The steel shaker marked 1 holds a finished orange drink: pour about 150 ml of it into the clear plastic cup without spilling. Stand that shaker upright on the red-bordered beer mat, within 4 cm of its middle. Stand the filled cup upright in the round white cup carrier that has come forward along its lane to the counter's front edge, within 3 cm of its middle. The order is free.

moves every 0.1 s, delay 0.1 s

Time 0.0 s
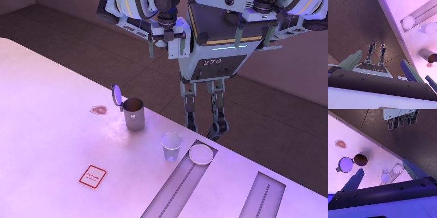C545 R504625448500600500598500519110e444595489 L583609440500600500402500481110e647589462

hold
R500501500 L500501500
Re499498500 Le502498499
Re498495500 L500501499e503496499
R500501499e498491501 Le504493500
Re497489501 L500502499e505492500
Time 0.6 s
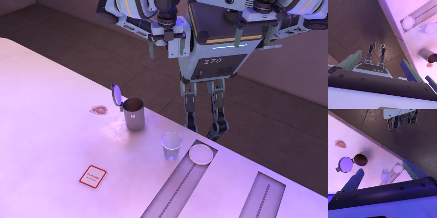C545 R504625448500600500598500519110e443593490 L583609440500600500402500481110e648588462

Re497487501 Le506490501
Re497485502 Le506489501
Re497483502 Le506488502
R500501500e497480503 Le505486504
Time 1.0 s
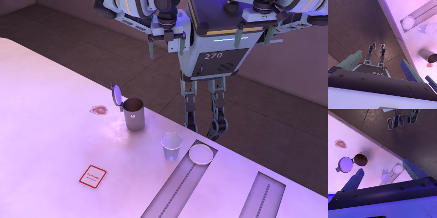C545 R504625447500600500598500519110e442587490 L583609440500600500402500481110e651583462

Re499478504 Le504486506
Re500477505 Le503487507
Re501478505 Le502488508
R500499500e501479505 L500500500e501488509
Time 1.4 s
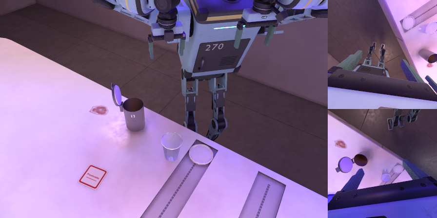C545 R504625447500600500598500519110e442577493 L583609440500600500402500481110e652576466

Re502482504 L500501500e500491508
R500499500e502485505 L500499501e500491508
R500499501e502489503 L500499501e500494506
Re501494502 Le499497504
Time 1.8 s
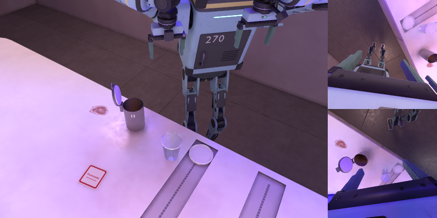C545 R503625448500600500598500519110e442570494 L583609440500600500402500481110e652573469

L500498500
hold
hold
hold
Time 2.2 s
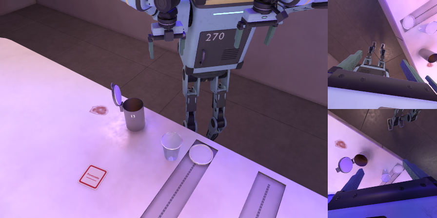C545 R504625448500600500598500519110e443570495 L583609440500600500402500481110e652573469

R500499500
hold
R501500499500500499500
R503501498499501498500
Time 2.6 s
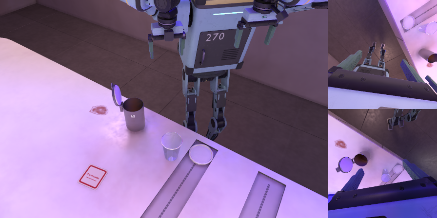C545 R504625447500600500598500519110e442570494 L583609440500600500402500481110e652573469

R504503498499501496500
R506504497499502495500
R508506495499503493500e497505501
R511507494498503491500e497506501
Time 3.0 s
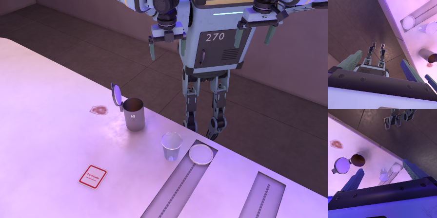C545 R506626446506600499598494516110e441572494 L583609440500600500402500481110e652573469

R513507493498504489500e495509501
R514506492498505487500e494511501
R516508491498505486500e493514499
R518507489497506485500e493515499
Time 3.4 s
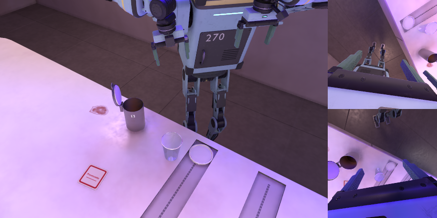C545 R512630443523597496597477510110e439576494 L583609440500600500402500481110e652573469

R519507488498507483500e493515500
R520505487498508481500e493516501
R521504486497509480500e493518501
R521502485497510480500e492521500
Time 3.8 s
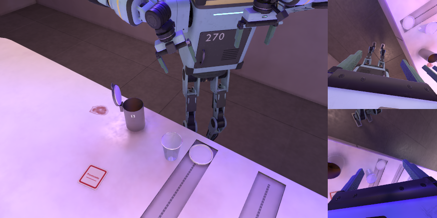C545 R520632438547588489588453501110e436583494 L583609440500600500402500481110e652573469

R521500483498510479500e492522499
R520498482498511477500e493523500
R518497481499512476500e492525501
R516494480499513475500e493526501
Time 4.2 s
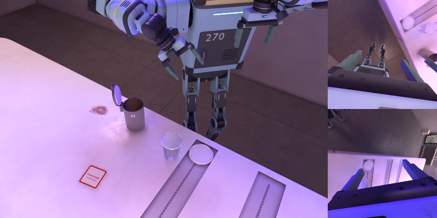C545 R530632429572565476564424488110e433592494 L583609440500600500402500481110e652573469

R513492479499514475500e494526501
R510492479499515474500e496528502
R507491479500515473500e496528501
R503490478501516473500e497528500
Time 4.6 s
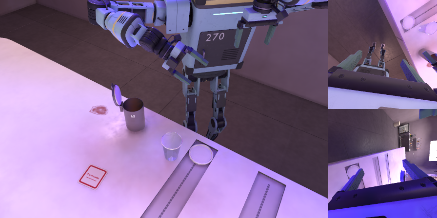C545 R534629422584538461533408479110e431604494 L583609440500600500402500481110e652573469

R499491478501517473500e498528500
R494492479501517474500
R490493481501517474500
R486495482502517473500
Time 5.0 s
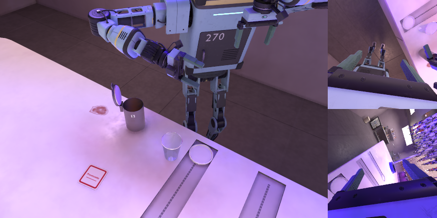C545 R533625412579503439483405474110e430616495 L583609440500600500402500481110e652573469

R482498483503518474500e503530501
R479502486503518475500e503524501
R477504489503518476500e504524501
R475509491503518476500e505527501
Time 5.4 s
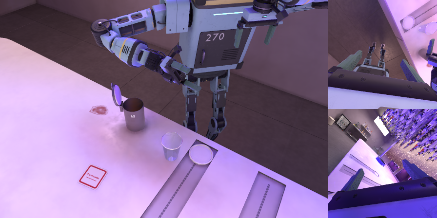C545 R526625406560482422447418478110e432628495 L583609440500600500402500481110e652573469

R474511494503518477500e507527501
R474515497504518477500e508528501
R474517500504518478500e508526501
R474520503504517480500e509525502
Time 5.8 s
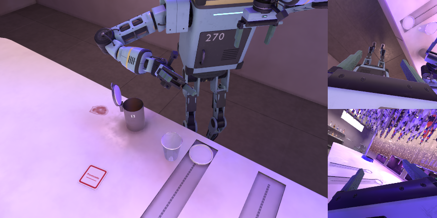C545 R513632404525471408416446494110e435639496 L583609440500600500402500481110e652573469

R476521506504517481500e509524502
R478523509505516482500e510523502
R479523511504516483500e510522501
R481525512504515485500e510521501
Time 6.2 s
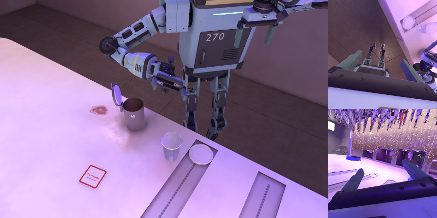C545 R504640406498474403406467510110e438649497 L583609440500600500402500481110e652573469

R484524513504514486500e510519501
R485523515505514487500e510517502
R487522516504513489500e510516502
R490522517504512490500e509516501
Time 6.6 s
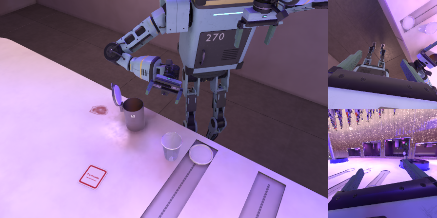C545 R497651413471484405406487531110e442656498 L583608440500600500402500481110e652573469

R492519516504511491500e509514500
R493516515503510492500e508512501
R494514514503509493500e507510501
R495514513503508494500e506509501
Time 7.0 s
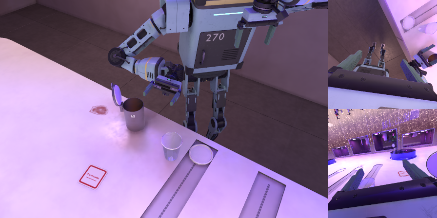C545 R494658419458492410410495543110e446661498 L583608440500600500402500481110e652573469

R496511511502506495500e505507501
R497509509502505496500e504506501
R498507507502504498500e504505500
R499504505501503499500e503503500
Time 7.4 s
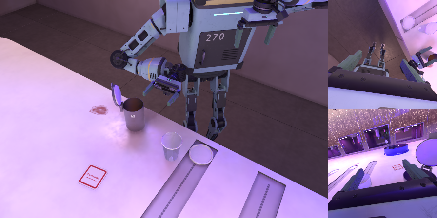C545 R492663424449499414414499551110e448664498 L583609440500600500402500481110e652573469

hold
hold
hold
hold
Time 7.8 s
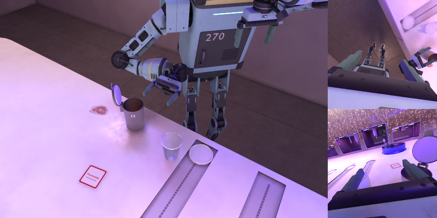C545 R492664425448500415415500552110e448664499 L583609440500600500402500481110e652573469

hold
R498502505500501499500
R496506511501501498500e501503511
R495509515502502498500e501507519
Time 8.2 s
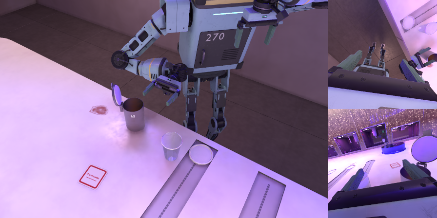C545 R491665427447501415415500553110e448665501 L583609440500600500402500481110e652573469

R494511517502503498500e502508523
R493514519502503498500e503507525
R492518520503504498500e503508528
R491522520503504498500e506509532
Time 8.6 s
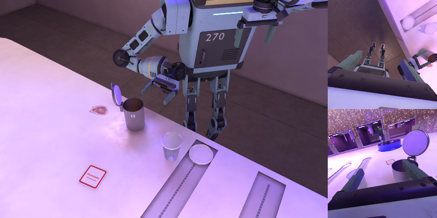C545 R488671435443506418418501557110e448668512 L583609440500600500402500481110e652573469

R491523518502504498500e509510536
R490526517503505498500e512510537
R489526514503505497500e509506529
R489525511503504497500e504501518
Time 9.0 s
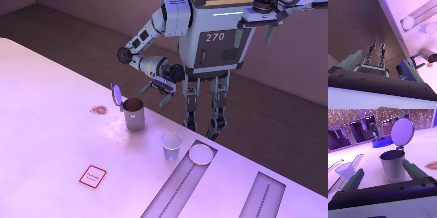C545 R483681442438511422422501562110e452671526 L583608440500600500402500481110e652573469

R489524508503504498500
R489521504503504498500
R490519501503504498500
R491516498503504497500
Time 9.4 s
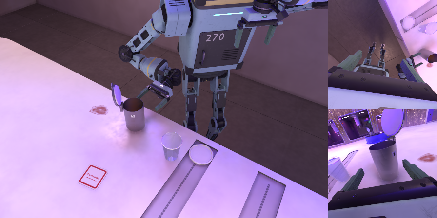C545 R479691444434517426425501567110e453671529 L583608440500600500402500481110e652573469

R491512496502503498500
R492509495502502498500
R494506495502502499500
R497503497
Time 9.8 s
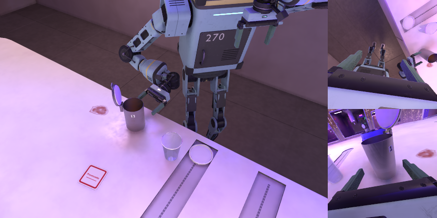C545 R475695442432520430428501570110e453672528 L583609440500600500402500481110e652573469

hold
hold
hold
R497500497
R493500493
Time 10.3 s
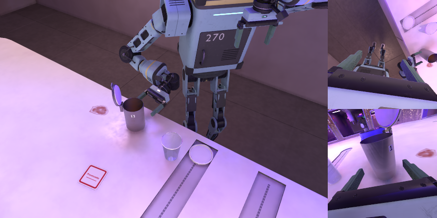C545 R475695441432521430428500570110e453672528 L583609440500600500402500481110e652573469

R489500489
R487501487
R485501485
R485501485
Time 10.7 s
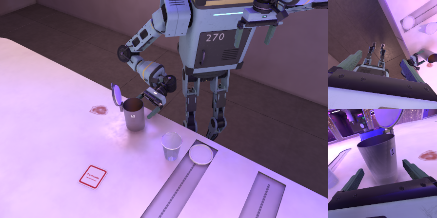C545 R468696435432520430428500570110e451670525 L583609440500600500402500481110e652573469

R486500486
R487501487
R489501489
R492500491
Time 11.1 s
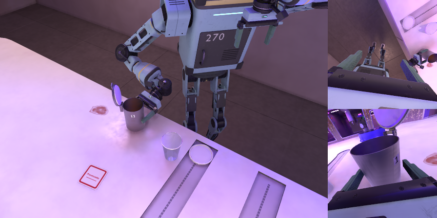C545 R464696430432520430428500570110e449668523 L583609440500600500402500481110e652573469

R495500495
hold
hold
R501500500500500499460
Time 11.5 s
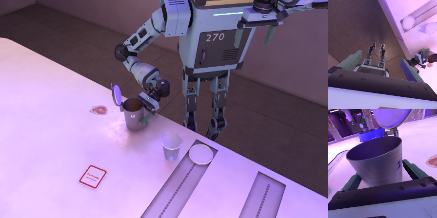C545 R462696429432521430428500570110e448668522 L583609440500600500402500481110e652573469

R501500500500500500460
R500500500500500500460
R500500500500500500460
R500500500500500500490
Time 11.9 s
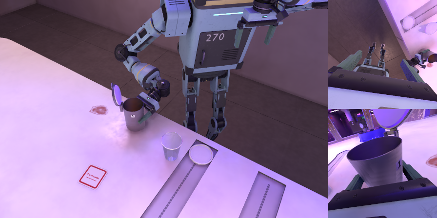C545 R463696429432521430428501570093e448668522 L583609440500600500402500481110e652573469

R500500500500500500490
R500500500500500500490
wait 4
R500498500
R500496500
R500494500
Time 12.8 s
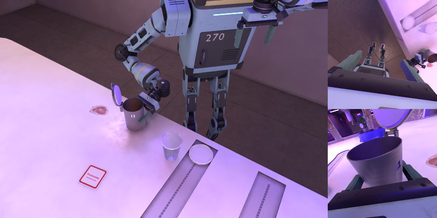C545 R463696429432521430428501570093e448668522 L583609440500600500402500481110e652573469

R501492499
R502492499
R503490498
R504490498500498501500
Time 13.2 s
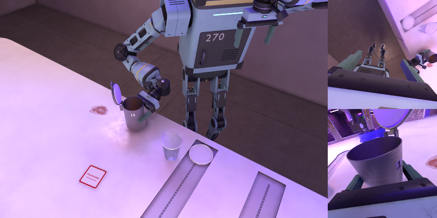C545 R463693429432521430428501570093e448667521 L583609440500600500402500481110e652573469

R504491497500497500500
R505492497501496500500
R506491497503495501500
R507491497504494501500
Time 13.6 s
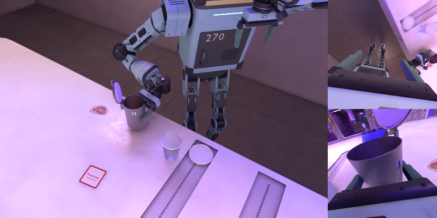C545 R465689427436523426424499565093e446665520 L583609440500600500402500481110e652573469

R507491496505493500500
R508491495506492501500
R509492495507491501500
R510493494508490501500
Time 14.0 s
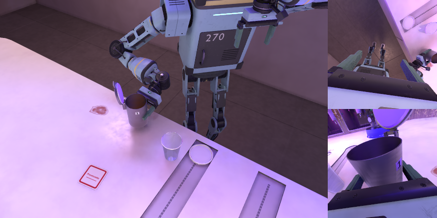C545 R468687425444528422418494557093e441659518 L583609440500600500402500481110e652573469

R510493494509489502500
R510493493509489503500
R510493492509489503500
R510493491510488503500
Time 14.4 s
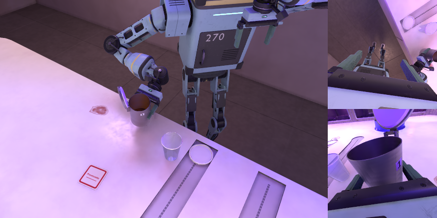C545 R473684422456538419410484542093e436650513 L583609440500600500402500481110e652573469

R511494490510488504500
R510495490509489504500
R510495489509489504500
R510494489510489505500
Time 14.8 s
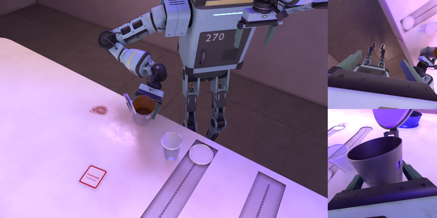C545 R478682417469549419406473520093e433641506 L583609440500600500402500481110e652573469

R509495489510490506500
R509496489509491506500
R509497490508492506500
R509496490508494506500
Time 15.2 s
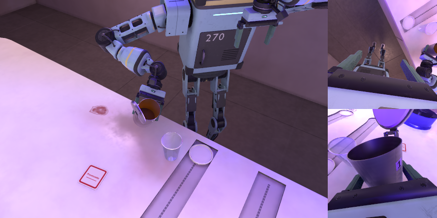C545 R481681413475558422407464504093e433638500 L583609440500600500402500481110e652573469

R508496491507495506500
R508496491507495505500
R508497492506496505500
R507497493505497505500
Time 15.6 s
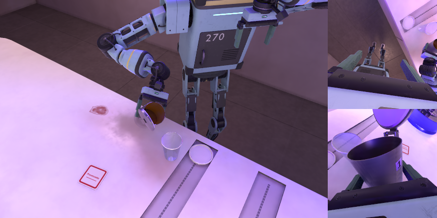C545 R485680409476564427410457492093e437644495 L583609440500600500402500481110e652573469

R506498494505498504500
R505497495504499503500
R504498496504499503500
hold
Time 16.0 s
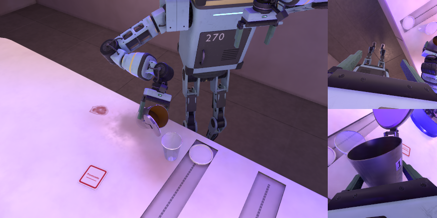C545 R487680407474568432413452486093e440648490 L583609440500600500402500481110e652573469

hold
hold
R501498500500500501500
R503498499501500502500
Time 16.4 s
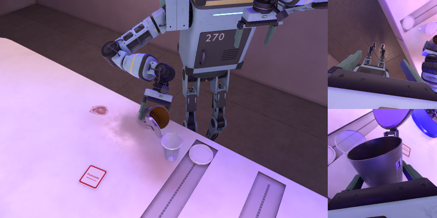C545 R487680406473569432414452485093e441649489 L583609440500600500402500481110e652573469

R503498498502500502500
R503498498503500503500
R503498498503500503500
R504498497503500503500
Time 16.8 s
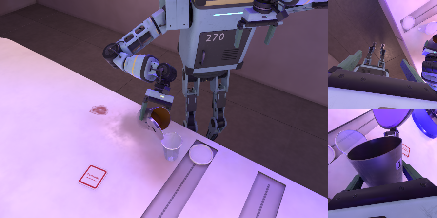C545 R488679405471570435416449483093e443651486 L583609440500600500402500481110e652573469

R504498496503500503500
R504498497504500504500
R504497497504500504500
R505497496504500504500e507500487
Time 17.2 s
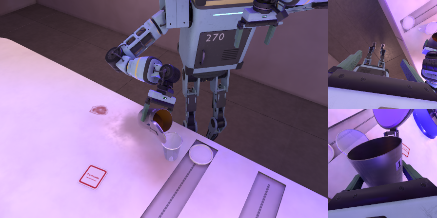C545 R490679404467572440419446480093e447654481 L583609440500600500402500481110e652573469

R504498496504500504500e506497486
R504497497504500503500e506496487
R503498499504500503500e505496489
R501496499504500504500
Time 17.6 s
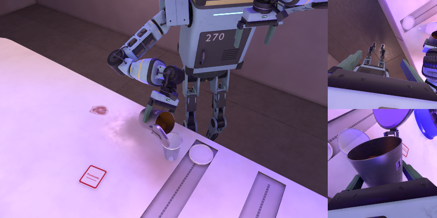C545 R492679402463574444421443476093e450652476 L583609440500600500402500481110e652573469

R500497501504500504500e502494491
R500497501503500503500
R500497500503500503500e500493493
R501497500503500503500
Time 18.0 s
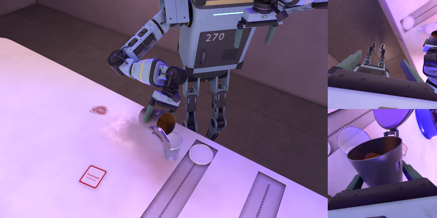C545 R492678402459575449424440473093e451650473 L583609440500600500402500481110e652573469

R500496500502500502500e500493494
R500498501502500501500e499493496
R500498501501500501500e499495497
hold
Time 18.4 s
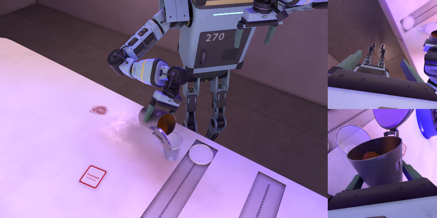C545 R491677402457576451426440471093e451648471 L583609440500600500402500481110e652573469

hold
R500498500
hold
hold
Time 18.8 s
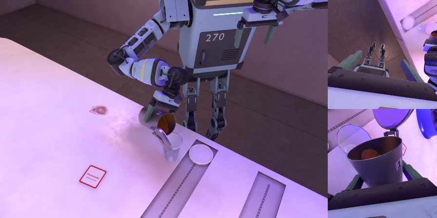C545 R492678402457576451426440471093e451648471 L583609440500600500402500481110e652573469

hold
hold
hold
hold
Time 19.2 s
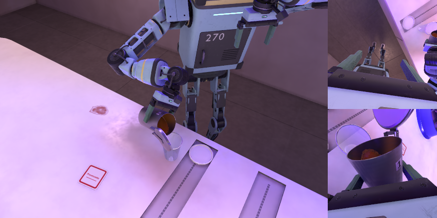C545 R491678402457576451426440471093e451648471 L583609440500600500402500481110e652573469

hold
hold
hold
R501498500500500501500
